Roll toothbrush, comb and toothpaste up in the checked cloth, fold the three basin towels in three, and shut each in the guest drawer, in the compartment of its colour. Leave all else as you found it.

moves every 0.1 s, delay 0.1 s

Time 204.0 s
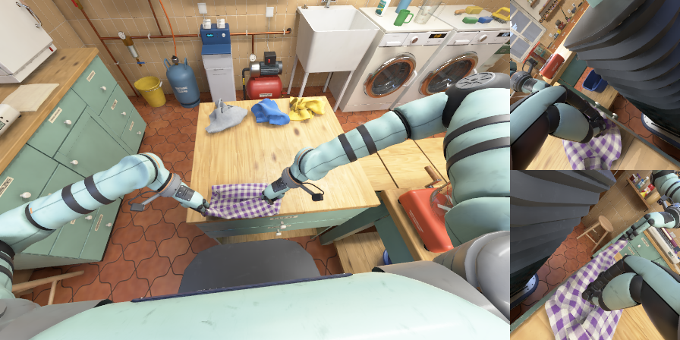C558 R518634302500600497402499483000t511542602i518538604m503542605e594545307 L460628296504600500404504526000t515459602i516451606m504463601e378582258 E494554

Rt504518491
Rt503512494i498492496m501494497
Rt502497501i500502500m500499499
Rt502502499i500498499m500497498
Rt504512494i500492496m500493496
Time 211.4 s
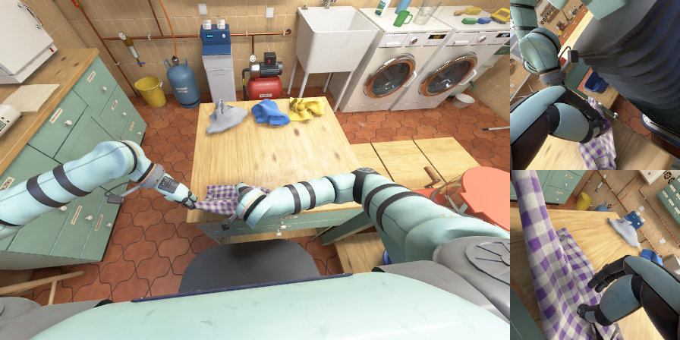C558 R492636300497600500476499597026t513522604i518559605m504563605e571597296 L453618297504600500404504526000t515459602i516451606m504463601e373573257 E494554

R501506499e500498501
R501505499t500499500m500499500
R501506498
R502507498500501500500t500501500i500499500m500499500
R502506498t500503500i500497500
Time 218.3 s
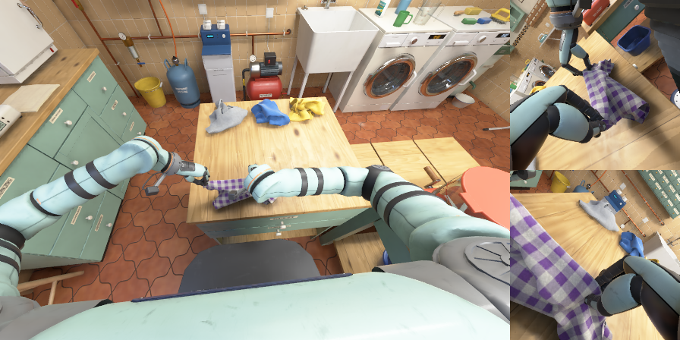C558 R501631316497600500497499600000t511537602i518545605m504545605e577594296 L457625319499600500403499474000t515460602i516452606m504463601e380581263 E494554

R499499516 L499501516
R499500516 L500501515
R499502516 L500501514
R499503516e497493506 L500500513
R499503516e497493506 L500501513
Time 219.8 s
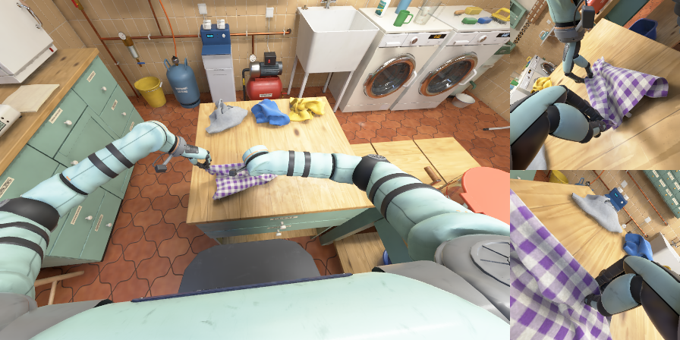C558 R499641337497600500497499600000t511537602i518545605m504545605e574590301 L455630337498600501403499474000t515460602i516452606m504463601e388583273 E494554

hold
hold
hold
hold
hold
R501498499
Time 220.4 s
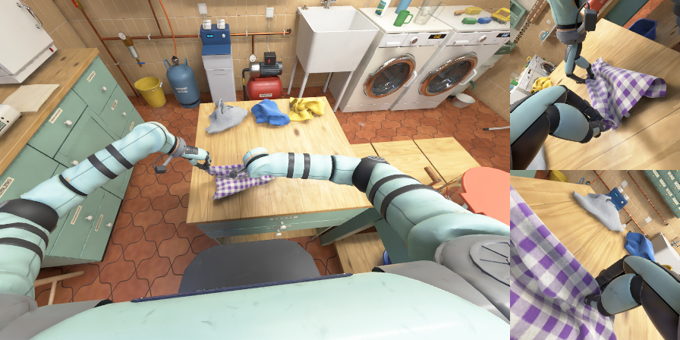C558 R499642337497600501497499600000t511537602i518545605m504545605e574590300 L455630336498600501403499474000t515460602i516452606m504463601e388583272 E494554

hold
hold
hold
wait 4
R501501500
R501503500i499484493
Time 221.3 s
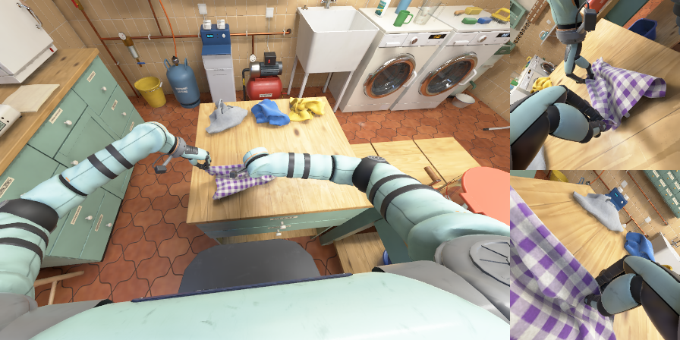C558 R499642337497600501497499600000t511537602i518545605m504545605e574590300 L455630336498600501403499474000t515460602i516452606m504463601e388583272 E494554

R501502499t503513495i499489495m500496498
Rt502501499i500497498m499501499
Rt502493502i501503500m499504501
Rt502492502i501503500m500504501
Rt502491502i500503500m500504501
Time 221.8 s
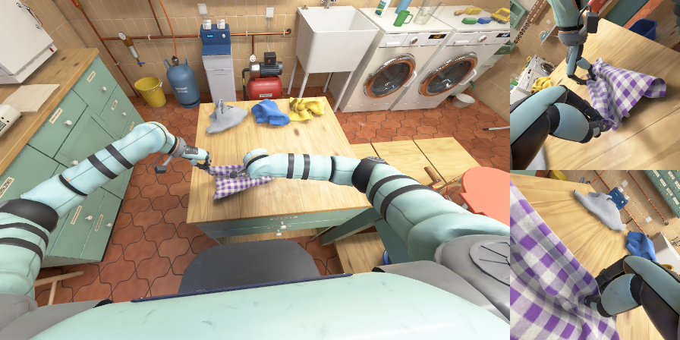C558 R499643337497600501497499600000t512534603i518547605m503547605e574591300 L455630336498600501403499474000t515460602i516452606m504463601e388583272 E494554

Ri500504500m500505500
Rt500495500i500506500m500507500
Ri500506500m500507500
Ri500503500m500503500
R501498499t500497500i500502500m500502500
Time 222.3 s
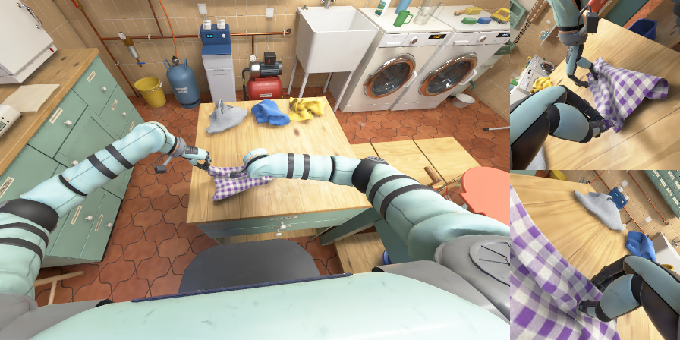C558 R499643337497600501497499600016t513526604i518554605m503555605e574591300 L455630336498600501403499474000t515460602i516452606m504463601e388583272 E494554

Rt500496500i500502500m500502500
hold
Ri500501500m500501500
Rt500497500i500502500m500502500
Rt500496500i500504500m500503500
R501499498i500503500m500503500
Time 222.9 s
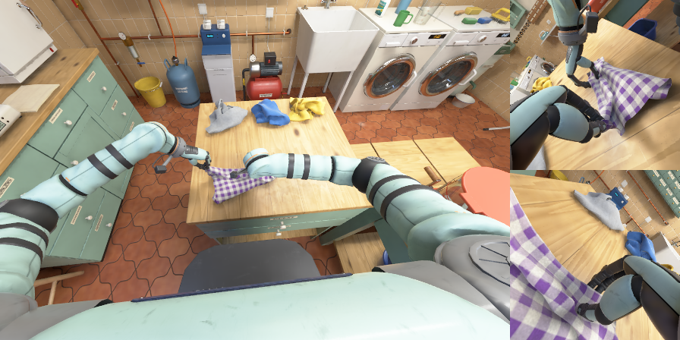C558 R499643337497600501497499600022t513522604i518557605m503557605e574591300 L455630336498600501403499474000t515460602i516452606m504463601e388583272 E494554

Ri500502500
Rt500497500i500502500m500503500
R500498499t500496500i500504500m500504500
hold
hold
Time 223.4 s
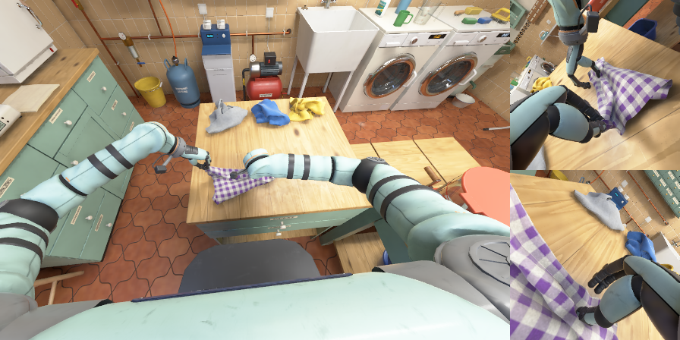C558 R499643337497600501497499600032t512517604i518562605m503562605e574591300 L455630336498600501403499474000t515460602i516452606m504463601e388583272 E494554

R501497499t500498500i500502500m500502500
R502492498i500501500m500501500
R503487498t500498500i500501500m500501500e503493504
R504484499m500501500
R505484499i500501500
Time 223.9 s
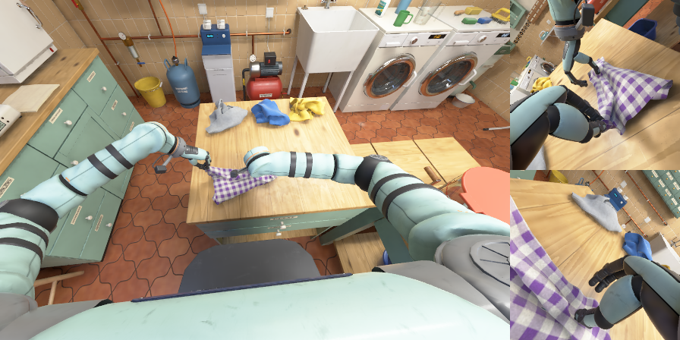C558 R500640337496600501497499600037t512514604i518564605m503564605e575590300 L455630336498600501403499474000t515460602i516452606m504463601e388583272 E494554

R505484499i500501500m500501500
R506484499500499500500
R513486496500494500500
R521487493500489499500
R524488492500487500500
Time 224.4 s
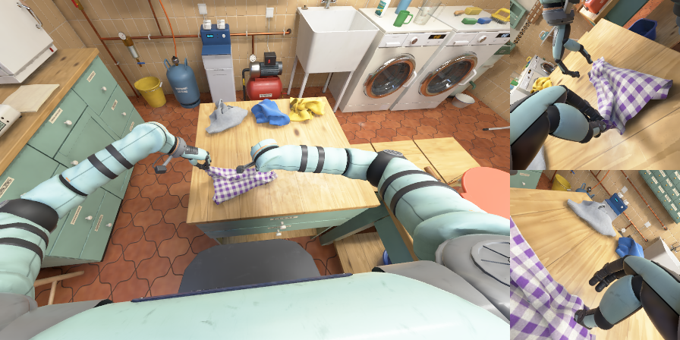C558 R505632336497600501490499600039t512514604i518565605m503565605e580586301 L455630336499600501403499474000t515460602i516452606m504463601e388583272 E494554

R524488492500486500500
R523488492500486500500
R522488492499486500500
R521488491499486500500
R519488491500487500500
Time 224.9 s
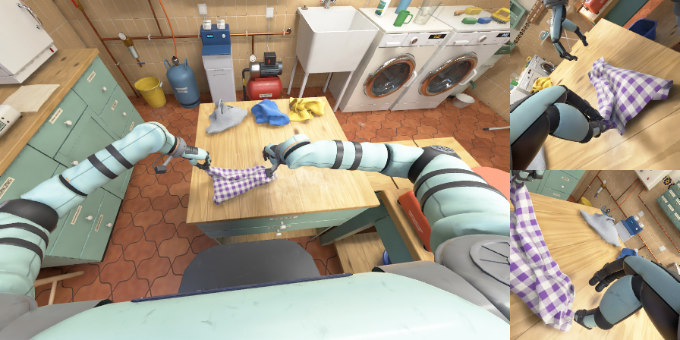C558 R518626332497600500464499593039t512514604i518565605m503565605e598577297 L455630336498600501403499474000t515460602i516452606m504463601e388583272 E494554

R512492494500492500500
hold
hold
hold
hold
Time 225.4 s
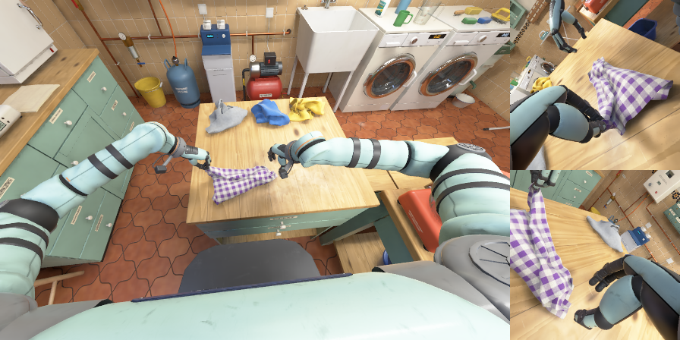C558 R522624330497600500455499589039t512514604i518565605m503565605e605572294 L455630336498600501403499474000t515460602i516452606m504463601e388583272 E494554

R500498499
R500499499e499496503
Re499496503
hold
hold
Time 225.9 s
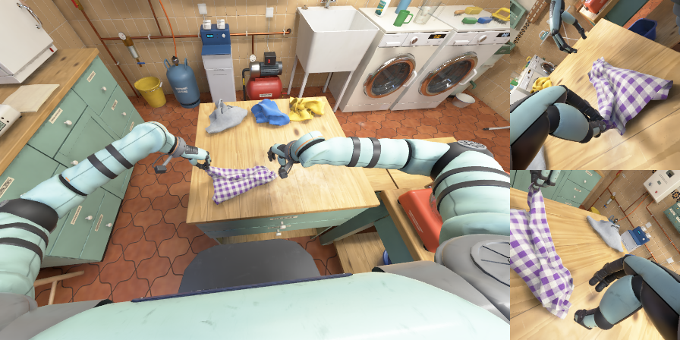C558 R522624330497600500455499589039t512514604i518565605m503565605e605571295 L455630336498600501403499474000t515460602i516452606m504463601e388583272 E494554

L500494493
L501488487
R500498499 L502486485
L502486485
L502486486
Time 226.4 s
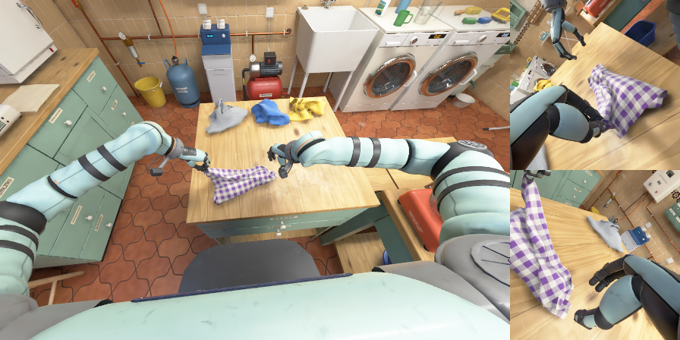C558 R522623330497600500455499589039t512514604i518565605m503565605e605571295 L455625331498600501403499474000t515460602i516452606m504463601e385581270 E494554

L502487487
L501491486
L501496484
L501498483
L501498483
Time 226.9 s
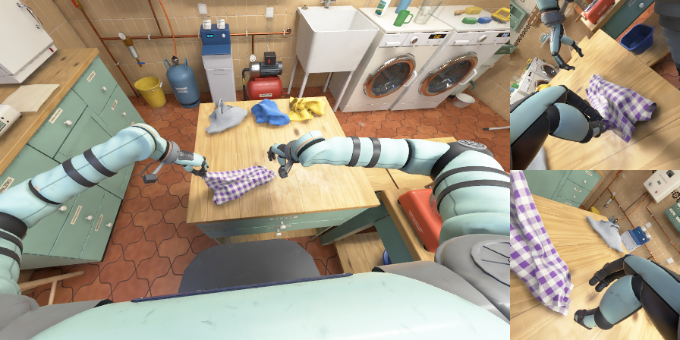C558 R522624330497600500455499589039t512514604i518565605m503565605e605571295 L456621324498600501403499474000t515460602i516452606m504463601e381578267 E494554

L501498482
L501498482
L501499483
L501500483
L500503482
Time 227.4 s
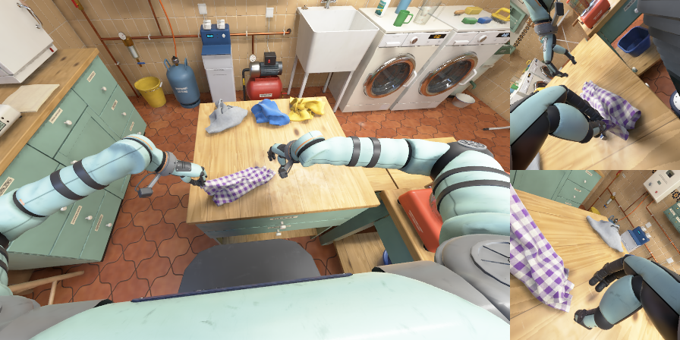C558 R522624330497600500455499589039t512514604i518565605m503565605e605571295 L456621314498600501404499474000t515460602i516452606m504463601e377577262 E494554

L500507481e498506488
L501508483e499507488
L501508484e499505490
L501507484e498504490
L501508484e498505490
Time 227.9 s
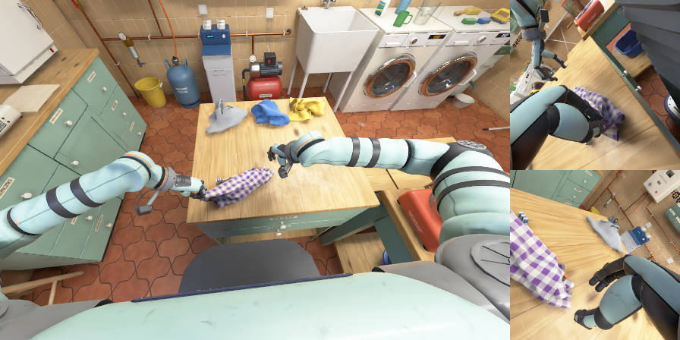C558 R522624330497600500455499589039t512514604i518565605m503565605e605571295 L456626305498600501403499474000t515460602i516452606m504463601e375579255 E494554

L502508483e499505490
L502507484e500505490
L501504490
hold
L501499499
